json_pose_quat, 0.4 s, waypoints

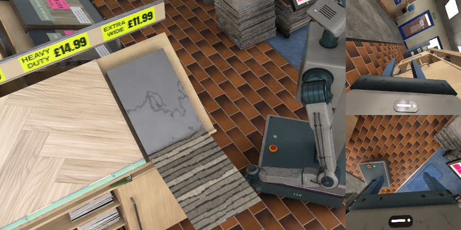R 352 -530 1022, 0 0 -100, 0 -100 0, 110. L 375 580 493, 50 86 -7, 48 -20 85, 44. Camera 265 1579 2372, 21 -60 -77, -96 -27 -5
{"right": {"position": [0.352, -0.530, 1.022], "rotation": [0.001, -1.000, 0.000, 0.001], "gripper": 0.110}, "left": {"position": [0.375, 0.580, 0.493], "rotation": [0.006, -0.372, -0.631, -0.681], "gripper": 0.044}}

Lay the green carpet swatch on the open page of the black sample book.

{"right": {"position": [0.352, -0.530, 1.021], "rotation": [0.000, -1.000, 0.000, 0.001]}, "left": {"position": [0.463, 0.621, 0.507], "rotation": [-0.165, -0.243, -0.772, -0.564]}}
